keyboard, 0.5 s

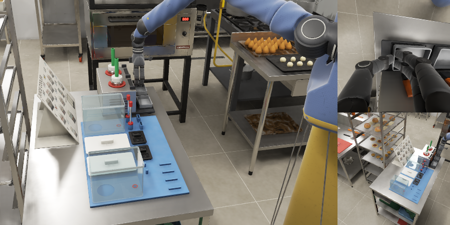R -122 944 1897, 2 99 -14, 28 -14 -95, 0, tips 0 -10 176, 15 10 177, -15 8 178. Base. Camera 1000, 3 51 86, 100 -6 0

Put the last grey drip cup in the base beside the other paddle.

> f7
